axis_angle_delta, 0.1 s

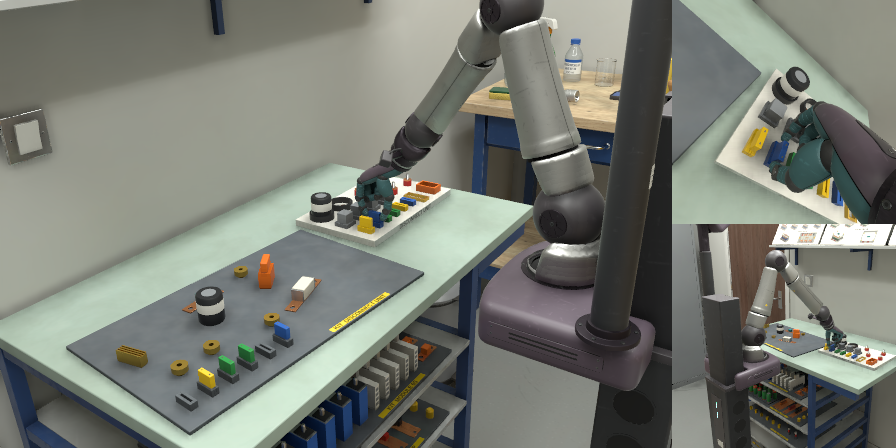R 518 -102 48, 0 0 -100, 100 1 0, 18, tips 15 26 123, 14 72 125, 6 44 63, -10 43 56, -22 42 51. Base. Camera -256 1037 654, 56 -72 -41, -80 -60 -4

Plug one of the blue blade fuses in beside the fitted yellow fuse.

position: 0.0 0.0 0.1; gripper: 2.3; thumb: 0.0 -0.6 0.0; index: 0.0 0.0 0.0; middle: 0.0 -0.2 0.8; ring: 0.0 -0.2 0.5; little: 0.0 -0.2 0.5
